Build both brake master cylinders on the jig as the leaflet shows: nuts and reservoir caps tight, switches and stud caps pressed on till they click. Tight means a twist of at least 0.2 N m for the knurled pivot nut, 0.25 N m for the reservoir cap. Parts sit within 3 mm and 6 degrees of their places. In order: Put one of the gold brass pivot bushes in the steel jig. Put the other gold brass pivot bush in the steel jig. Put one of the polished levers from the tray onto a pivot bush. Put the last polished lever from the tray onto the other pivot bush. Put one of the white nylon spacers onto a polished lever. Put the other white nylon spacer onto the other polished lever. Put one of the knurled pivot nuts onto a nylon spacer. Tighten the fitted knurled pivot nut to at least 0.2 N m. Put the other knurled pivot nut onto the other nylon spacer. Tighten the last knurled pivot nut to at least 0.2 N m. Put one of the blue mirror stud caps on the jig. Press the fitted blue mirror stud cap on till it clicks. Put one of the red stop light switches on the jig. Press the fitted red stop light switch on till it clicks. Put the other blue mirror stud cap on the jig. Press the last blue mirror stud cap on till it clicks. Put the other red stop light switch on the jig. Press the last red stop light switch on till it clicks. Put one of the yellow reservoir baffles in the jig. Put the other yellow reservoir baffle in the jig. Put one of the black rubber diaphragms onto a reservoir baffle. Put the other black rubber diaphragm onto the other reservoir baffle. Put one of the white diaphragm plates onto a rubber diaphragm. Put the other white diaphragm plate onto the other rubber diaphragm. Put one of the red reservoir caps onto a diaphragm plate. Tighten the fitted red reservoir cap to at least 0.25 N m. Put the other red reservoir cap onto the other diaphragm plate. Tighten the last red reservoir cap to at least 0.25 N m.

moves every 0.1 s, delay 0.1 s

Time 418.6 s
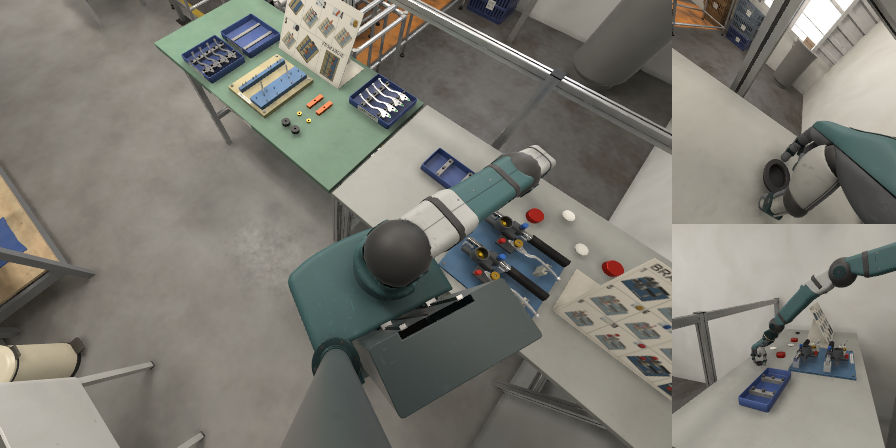C568 R677729387500600500583500556032t516514625i515579625m506543574e596624328 E475568

Ri500495500
Rt500504500i500495500
Rt500504500i500495500
Rt500504500i500495500
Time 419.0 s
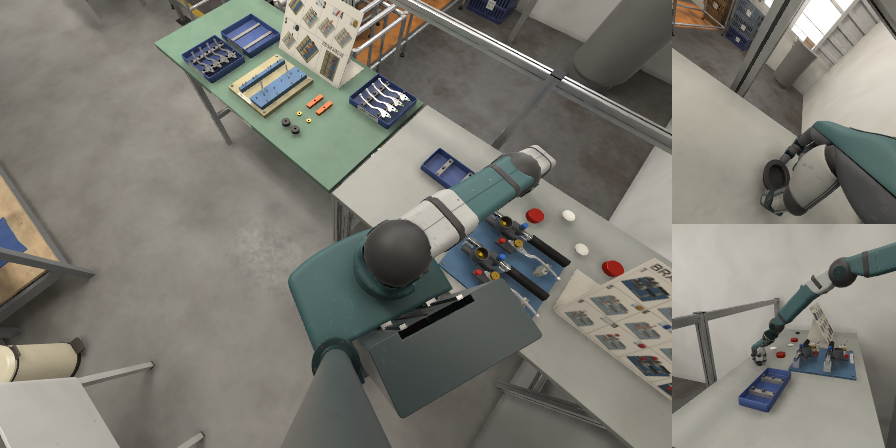C568 R677729387500600500583500556026t515518625i515574626m506543574e596624328 E475568

Rt500502499i500497499
Rt500505499i501495499m500500497
hold
Rt500506499i500495499m500500497
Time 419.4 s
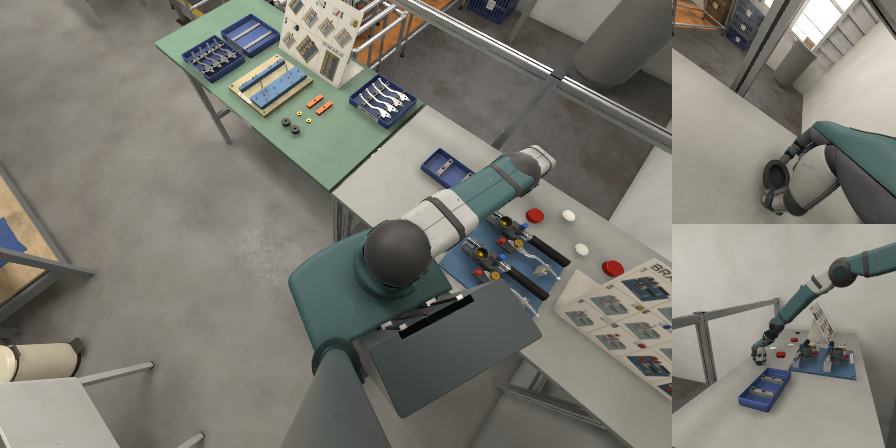C568 R677729387500600500583500556025t515518624i516573625m506543572e596624328 E475568

Rm501500497
Rm501500497
hold
R500498500m500501498
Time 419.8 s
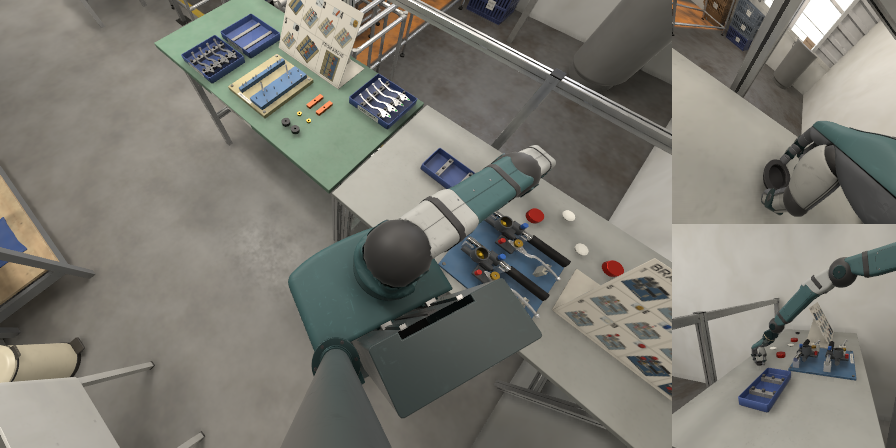C568 R677729387500600500583500556025t515518624i515573625m507543568e596624328 E475568

R500488499500500499500
R497477496
R488469487
R478466476500501500500
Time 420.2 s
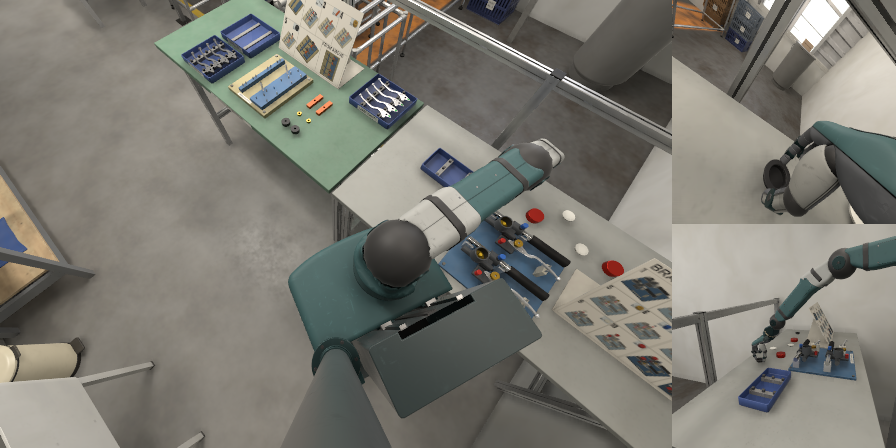C568 R675721385501600500583499556026t515518624i515573625m507544567e597611329 E475568

R472464470500502501500
R471464468499502502500
R473465468499502502500
R474467467498502502500
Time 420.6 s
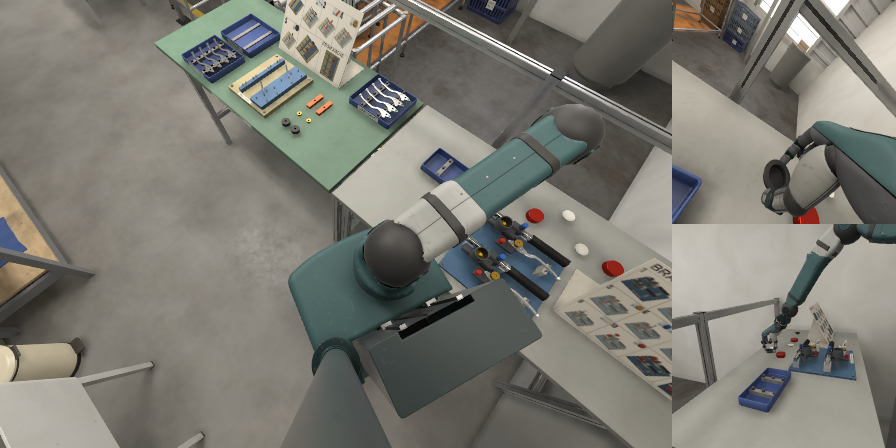C568 R662704370500600500585499553025t515518624i515573625m507544567e594584324 E475568

R474468465499503502500
R474468463499504502500
R475471460499504502500
R477476457499505501500
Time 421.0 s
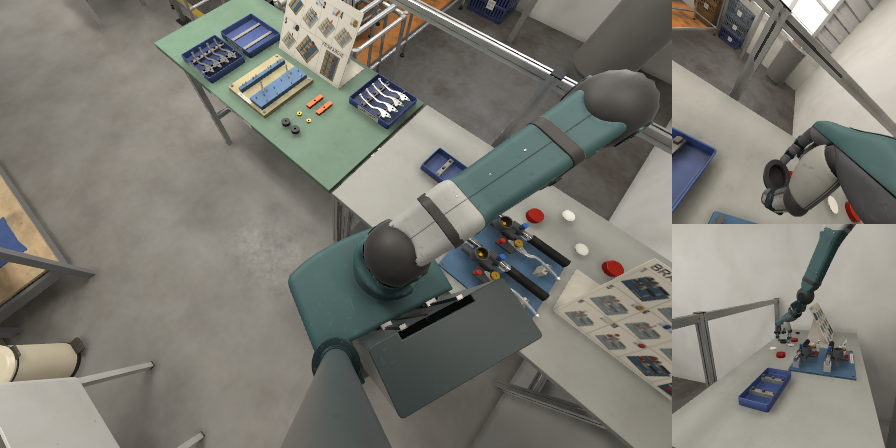C568 R651692355499600500588501548025t515518624i515573625m507544567e588565317 E475568

R479485453499506501500
R481496452499507501500
R486509460500506500500
R491519471500505499500
